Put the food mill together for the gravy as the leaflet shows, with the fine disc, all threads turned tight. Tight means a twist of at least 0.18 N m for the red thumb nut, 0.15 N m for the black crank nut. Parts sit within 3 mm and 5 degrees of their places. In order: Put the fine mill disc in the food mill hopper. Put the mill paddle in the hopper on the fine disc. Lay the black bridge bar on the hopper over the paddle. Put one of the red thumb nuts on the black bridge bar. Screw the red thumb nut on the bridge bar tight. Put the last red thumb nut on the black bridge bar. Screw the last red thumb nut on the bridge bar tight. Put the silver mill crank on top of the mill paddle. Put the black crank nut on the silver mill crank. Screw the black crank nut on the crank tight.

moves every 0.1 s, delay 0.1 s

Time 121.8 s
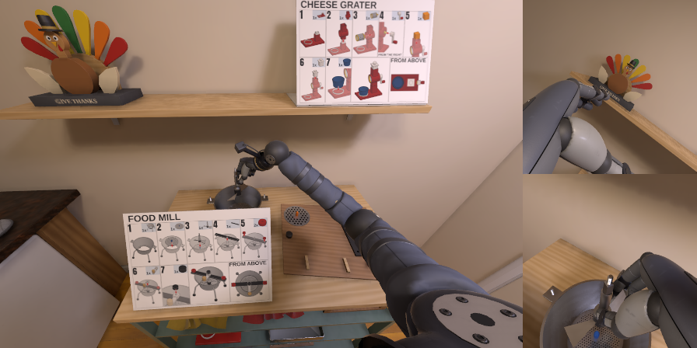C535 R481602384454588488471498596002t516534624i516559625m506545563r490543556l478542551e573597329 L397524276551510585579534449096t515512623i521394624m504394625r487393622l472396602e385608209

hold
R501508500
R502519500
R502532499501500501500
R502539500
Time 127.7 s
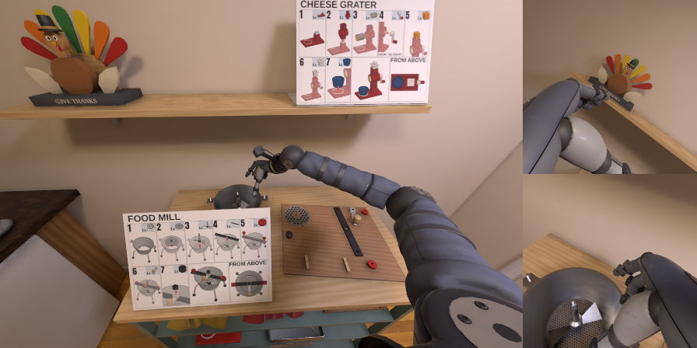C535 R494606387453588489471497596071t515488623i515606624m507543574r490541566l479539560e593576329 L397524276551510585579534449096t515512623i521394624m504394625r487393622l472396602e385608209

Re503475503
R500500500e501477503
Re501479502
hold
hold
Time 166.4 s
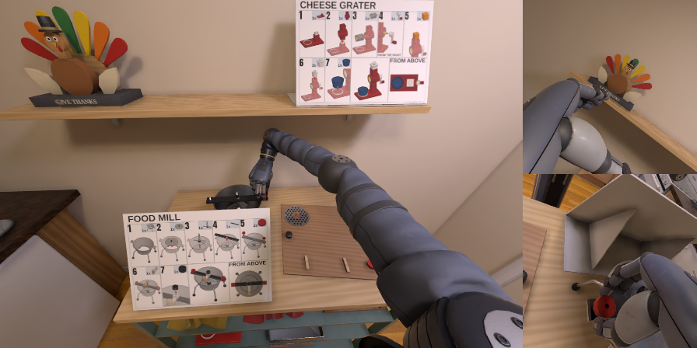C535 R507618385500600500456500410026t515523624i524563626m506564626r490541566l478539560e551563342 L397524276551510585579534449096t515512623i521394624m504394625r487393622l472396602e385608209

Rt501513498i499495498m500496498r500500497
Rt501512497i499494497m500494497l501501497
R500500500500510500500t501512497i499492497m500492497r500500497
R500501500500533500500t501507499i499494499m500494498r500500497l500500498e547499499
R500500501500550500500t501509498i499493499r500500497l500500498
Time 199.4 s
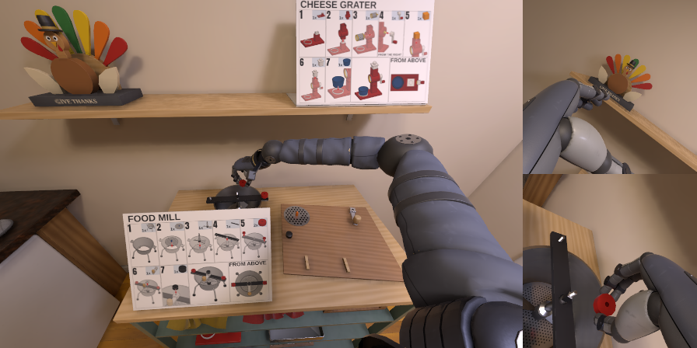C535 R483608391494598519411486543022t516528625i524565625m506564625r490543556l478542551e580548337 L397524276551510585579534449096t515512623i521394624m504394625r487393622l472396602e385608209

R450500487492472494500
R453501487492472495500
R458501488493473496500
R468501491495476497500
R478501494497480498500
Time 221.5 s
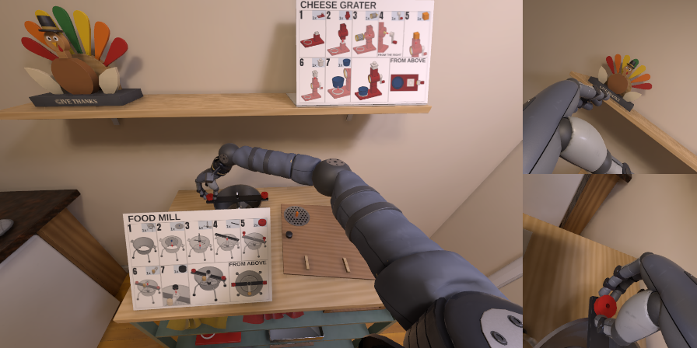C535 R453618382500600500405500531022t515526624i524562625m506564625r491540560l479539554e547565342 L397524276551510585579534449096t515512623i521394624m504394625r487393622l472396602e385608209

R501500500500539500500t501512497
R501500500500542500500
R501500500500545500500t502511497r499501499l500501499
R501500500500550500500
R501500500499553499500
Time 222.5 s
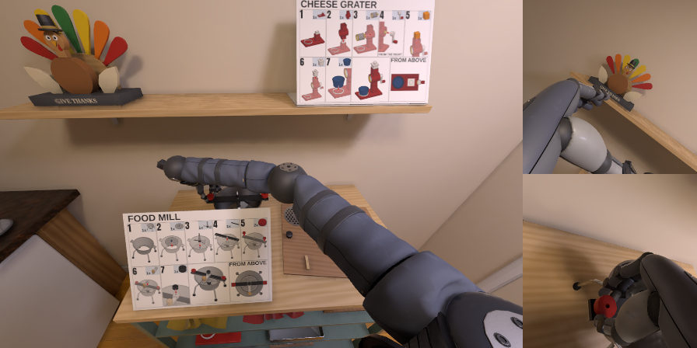C535 R454617382500600500552500585021t515526624i524561625m507563625r490542556l478542551e519564334 L397524276551510585579534449096t515512623i521394624m504394625r487393622l472396602e385608209

R500500498500519500500t500501500i500499500m500499500r499500500
Rt500499500i500502500m500501500r500499500
R500501498499501500500t500497500i500503500m500502500r500499500
Rt500496500i500504500m500503500
Rt500495500i500508500m500507500r500500502l500499501
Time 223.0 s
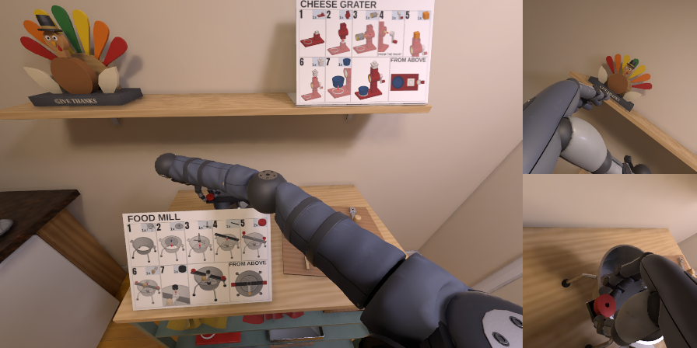C535 R453618382500600500572500570026t515524624i525565626m507566626r490541556l478542551e507564327 L397524276551510585579534449096t515512623i521394624m504394625r487393622l472396602e385608209

Rt500499500i499508499m500506499r500498503l500499504
Ri499505499m500504499r500499506l500498506
Ri499501500r500499504
Rm499500500r500500503l500500502
R500499501500492500500r500500502l501500502
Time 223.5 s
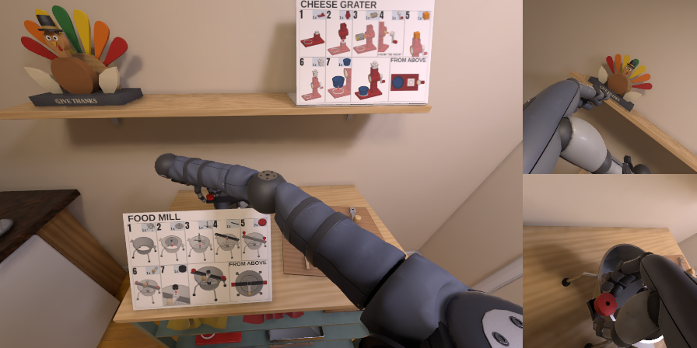C535 R453618382500600500572500570035t515522624i524572625m507572625r490540562l478540556e507564327 L397524276551510585579534449096t515512623i521394624m504394625r487393622l472396602e385608209

R500499501500477500500m500499500r500500502e530497518
R500500501500464500500r500500502l500500502
R501500500500456500500r500500502l500500502
R501500500500450501500r500500502e552495521
R501499499500447501500
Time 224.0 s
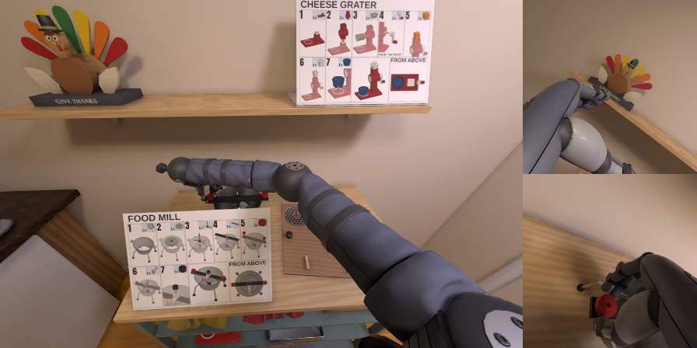C535 R453618382501600500522500597034t515522624i523572626m507571625r490540565l478540559e523564336 L397524276551510585579534448096t515512623i521394624m504394625r487393622l472396602e385608209

R500499499500446501500
R499499499499448501500l500499500
R500500500500451500500e530500504
R500500501500455501500
R499499501500459501500e511501501
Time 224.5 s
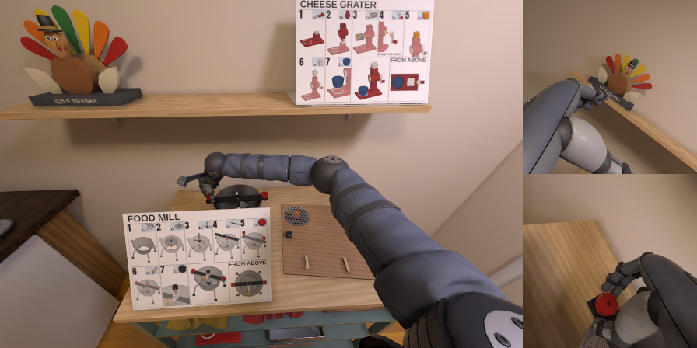C535 R453618382501600500433501574034t515522624i523572626m507571625r490540566l478539560e546563341 L397524276551510585579534449096t515512623i521394624m504394625r487393622l472396602e385608209

R499499501500462501500
R500499501500462501500
R500500501499462501500
R500500501500461500500t500501500i500498500
R500500500500471500500t500505500i500494500m500495500
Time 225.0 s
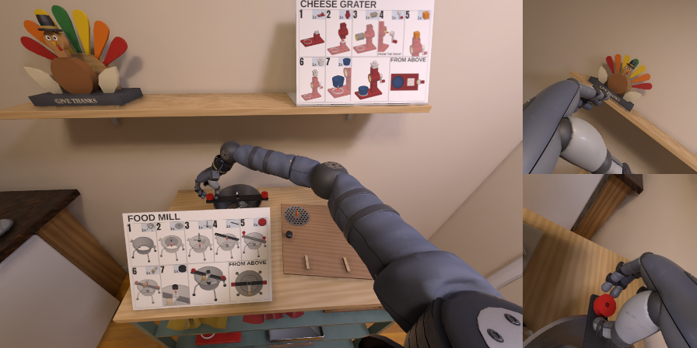C535 R453617382500600500402500519034t515522624i523572626m507571625r490540566l478539560e546567341 L397524276551510585579534449096t515512623i521394624m504394625r487393622l472396602e385607209

R499500499500486500500
Rt500505500i500494500m500495500
Rt500499500i500494500m500495500
Ri500494500m500495500
Rt500502500i500498500m499500500
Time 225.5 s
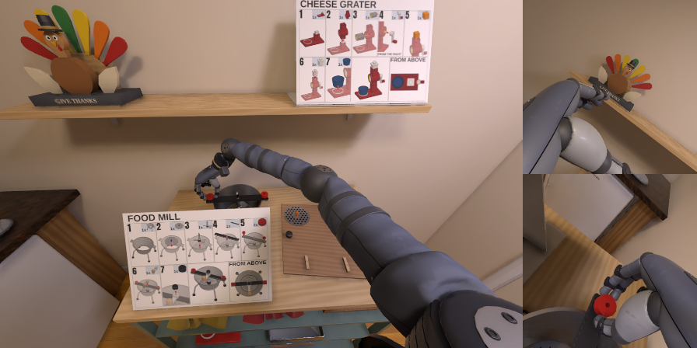C535 R453617382500600500400500492025t515525625i524564626m507565625r490540566l478539560e540569340 L397524276551510585579534449096t515512623i521394624m504394625r487393622l472396602e385607209

Rt501508499i500497499m499498499r500501499
Rt501513497i499495498m500497498r500500497l501501497
Rt501515496i499493497m500495497
Rm500495498r500500497
R500500500500510500500i499491498m500493498r500500497l501500498
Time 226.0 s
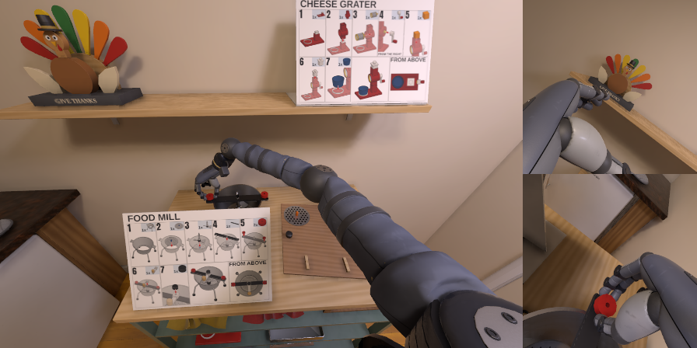C535 R453617382500600500400500493022t515527624i524563625m506564625r490540563l479540557e540569340 L397524276551510585579534449096t515512623i521394624m504394625r487393622l472396602e385607209

R500500500500525500500t501513497r500500497l500500498
R501499500501535500500t502514497i499493498r500500497l500500498e525487504
R501500500500538500500r500500497l500500498
R501500500500538500500
R500500500500538500500r500501498l500501498
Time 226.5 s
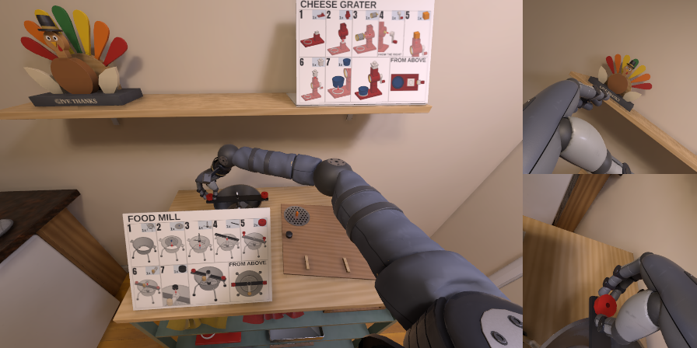C535 R453618382500600500410500543021t514527624i525562626m507564625r490540559l479540554e548565341 L397524276551510585579534449096t515512623i521394624m504394625r487393622l472396602e385608209

R500500500500541500500
R500500500499544500500
R500500500499547500500m499493497r499501499l500501498
R500500500500551500500
R500500500500554500500
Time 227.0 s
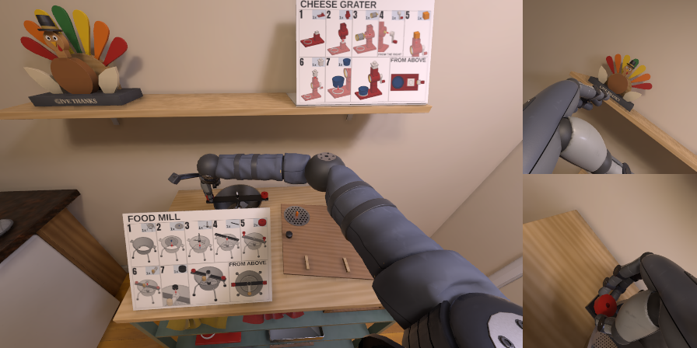C535 R453618382500600499468500595021t514527624i525562625m506564625r490541557l478541552e542561341 L397524276551510585579534449096t515512623i521394624m504394625r487393622l472396602e385608209

R500500499500555500500t503514497i498493498r500501499
R501500499500552499500e448503481
R500500499499547499500
R500500499499542500500t502511497i499494498m500495498r500501500
R500500498500528500500t501504499i500498499m500498499
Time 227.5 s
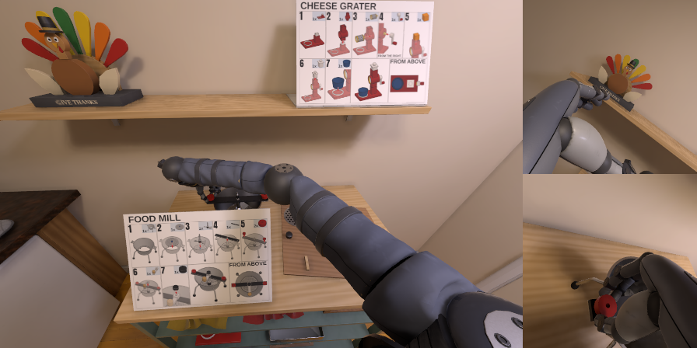C535 R453618382500600500557500582021t514527625i524562626m506564625r490542556l478541551e517563333 L397525276551510585579534449096t515512623i521394624m504394625r487393622l472396602e386608209

R500500498500512499500t500499500i500501500m500501500r500499500
Rt500498500i500502500m500502500r500499500
R501500499499501500500t500496500i500503500m500503500
Rt500495500i500503500m500503500
R500500500500500500500i499507500m500504500r500498502l500500503
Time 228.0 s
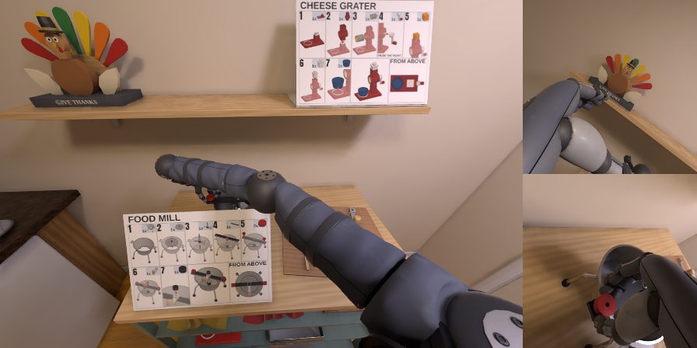C535 R453618382500600500572500570028t514524624i524566626m506567625r490542556l478541551e507564327 L397525276551510585579534449096t515512623i521394624m504394625r487393622l472396602e385609209

Rt501499500r500499506l500499503
Ri500504500m500502500r500499506l501498506
Rl500499503
R501500500500498500500r500500502l501498503
R500500500500485500500r500500502l501499503
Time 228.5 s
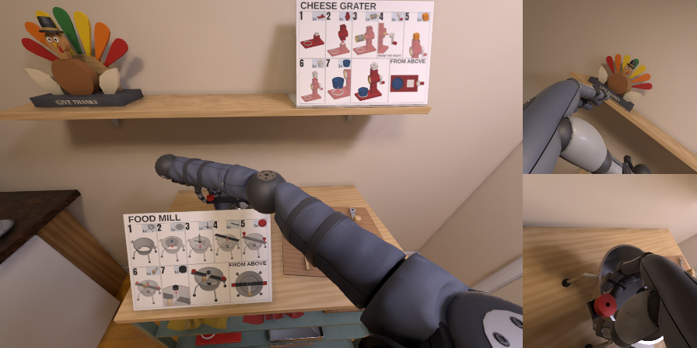C535 R453618382500600500571500570034t515522624i524572626m506571625r490540563l478540556e507564327 L397525276551510585579534449096t515512623i521394624m504394625r487393622l472396602e386609209

R500500500500470500500r500500502e540496522
R501500500500460501500r500500502l500500502
R502500500500453501500r500500502
R501499500500448500500e554495518
R500499500500445500500 Le498500499
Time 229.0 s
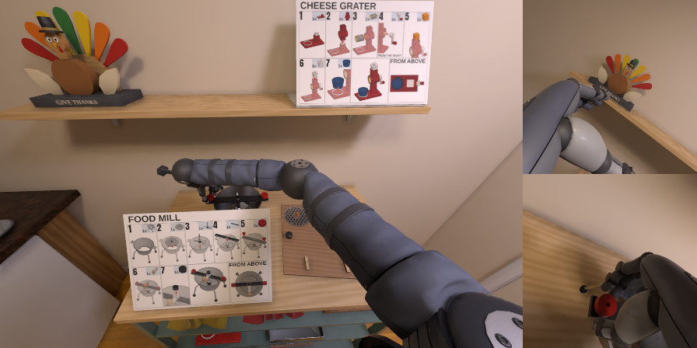C535 R453619382500600500513500599034t515522624i524572626m506571625r490540566l479539559e526563337 L397525276551510585579534448096t515512623i521394624m504394625r487393622l472396602e385609209

R499499500499446500500e545498509
R499500500499450501500
R499499500500453501500e525500503
R500500500500457501500
R500499501500461501500
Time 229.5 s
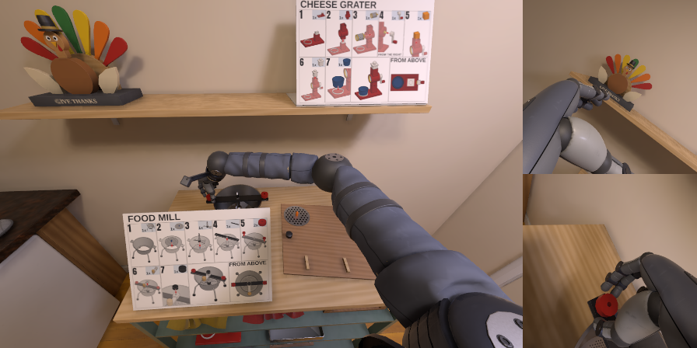C535 R453618382501600500433501574034t515522624i524572626m506571625r490540566l479539559e547562342 L397524276551510585579534449096t515512623i521394624m504394625r487393622l472396602e385608209

R500500501500462501500
R500499502500462501500
R500500501500461500500
R499500500500464500500t500505500i499494500m500495500
R499500499500478501500
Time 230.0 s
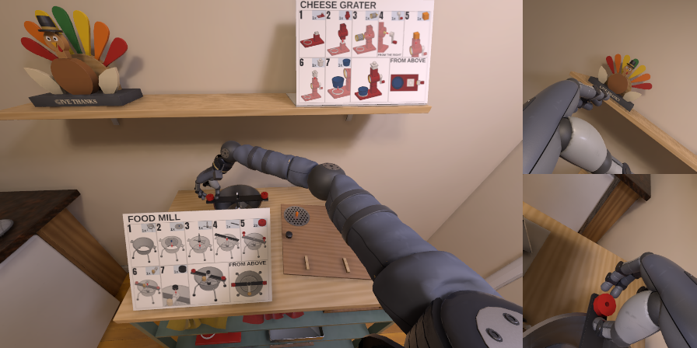C535 R453618382500600500400500505034t515522624i524572626m506571625r490540566l479539559e545568341 L397524276551510585579534449096t515512623i521394624m504394625r487393622l472396602e385608209

Rt500505500i500494500m500495500
Rt500500499i500494500m500495500
Rt500499500i500494500m500495500
Rt500499500i500493500m500499500
Rt500505500i500497499m500498499
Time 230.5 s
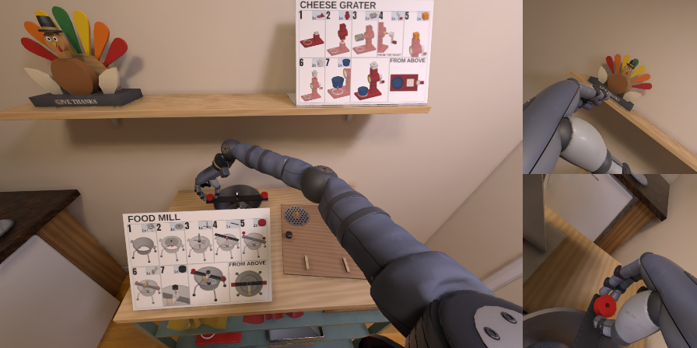C535 R453618382499600500400499492024t515524624i524563626m506564626r490540566l479539559e540569340 L397524276551510585579534449096t515512623i521394624m504394625r487393622l472396602e385608209

Rt501510498i499496498m500497498r500500498l500501499
R502500500500503500500t501512497r500500497l501500497
R501500500500517500500t501509498l501501497e517493503
R500500501500532499500i499495498m500496498r500500497
R501500500500538500500r500500497l501500498
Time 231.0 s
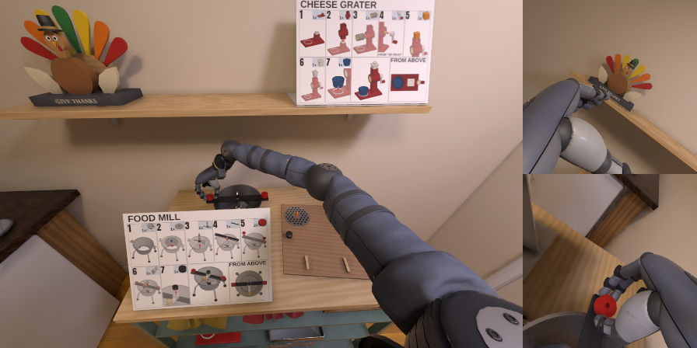C535 R453618382500600500400500510022t515526624i524563626m507564625r490540563l479539556e543568341 L397524276551510585579534449096t515512623i521394624m504394625r487393622l472396602e385608209

R501500500500538500500l500500498
R501500500500537500500t501509498m499495499r500500497l500500498e503498501
R501500500500539500500t502510497i499494498m499494498l500500498
R501500500500543500500t502512497i499493498m499493498r500501497l500501498
R500500500500546500500l500501498
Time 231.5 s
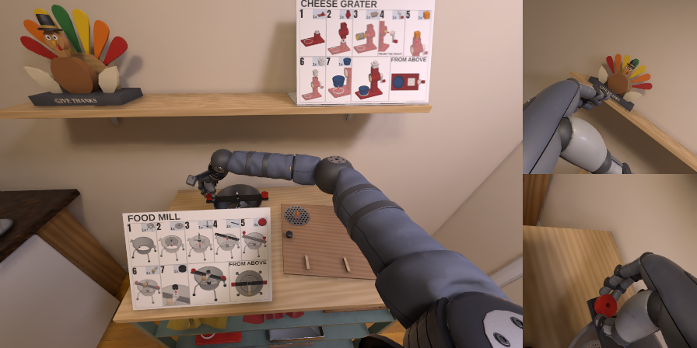C535 R453618382500600500431500572022t515527624i524563625m506565625r490540559l479540553e548563342 L397524276551510585579534449096t515512623i521394624m504394625r487393622l472396602e385607209

R500500500500549500500t501509498m500494498
R501500500500552500500t501511498m500493498r499501498l500501499
R501500500499554500500l500501499e450500489
R500500500499554499500
R500500499500550499500t501510498i499494499m500495498r500502499
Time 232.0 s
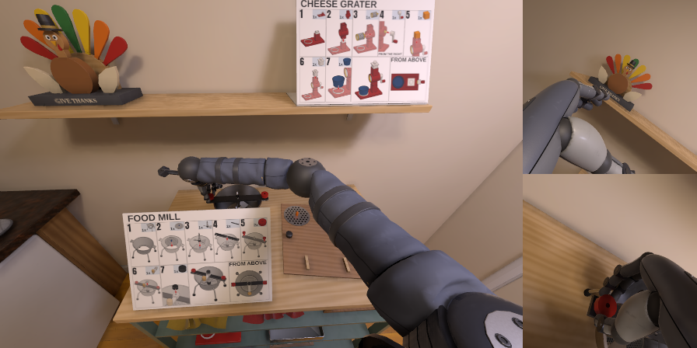C535 R453618382499600500518501598021t515526624i524562625m506564625r490541556l478541551e531563339 L397524276551510585579534449096t515512623i521394624m504394625r487393622l472396602e385607209

R500500499500546499500t501512497m500494498
R501500498500535500500t501506499i499497499m500497499r500501500
R501500498500518500500t501500500i500500499m500499500r500499500
R500500499500506500500t500498500i500501499m500501500
Rt500497500i500502500m500502500
